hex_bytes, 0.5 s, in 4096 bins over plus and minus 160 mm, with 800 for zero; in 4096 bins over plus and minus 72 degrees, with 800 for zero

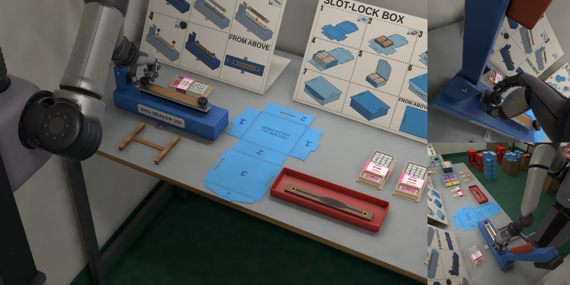R -219 1144 1535, 0 100 0, 70 0 71, 34, tips 12 16 104, 20 62 105, 5 62 105, -8 34 52. Camera 1239, -2 67 75, 100 3 0

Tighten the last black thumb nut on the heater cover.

7FF8057FC8018016409208008008008008008008008008007FD7FF81B
